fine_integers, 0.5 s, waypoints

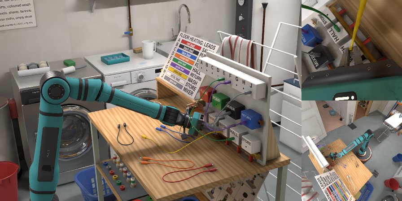R 809 -335 85, 67 -69 -27, 7 42 -91, 13. Camera -378 -1627 932, 50 78 -37, 83 -56 -4
80912,-33476,8484,-4397,20500,-13467,1256

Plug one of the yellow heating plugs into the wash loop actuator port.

81622,-33611,8646,-4507,20352,-13426,0
